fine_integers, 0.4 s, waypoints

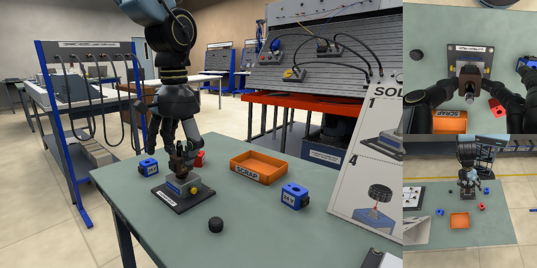R 700 0 910, 0 0 -100, -34 94 0, 33, tips 0 -29 175, 30 95 176, 0 27 177, -30 94 176. Camera 574 -483 1135, 34 88 -33, 93 -37 -4
69955,-1,90997,-5378,30938,22,3274,0,-2931,17514,3034,9483,17622,0,2673,17722,-3034,9423,17625

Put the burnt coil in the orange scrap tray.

70762,27,100536,-5370,30952,19,1783,0,272,16250,3034,9472,17630,0,-1844,15435,-3034,9405,17631
